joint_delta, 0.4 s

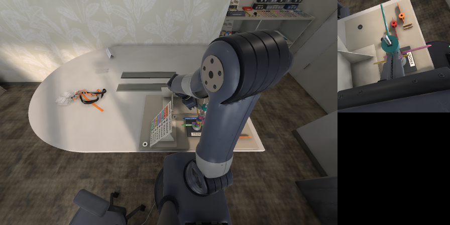R joints -19 24 105 -40 71 -51, 403 -24 296, 0 -64 -77, -100 0 1, 2. Torso joints 545. Base. Head 0 56. Camera 12 153 818, 56 0 -83, 0 -100 0

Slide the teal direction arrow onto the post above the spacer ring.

R500514505498486513498 B500500500
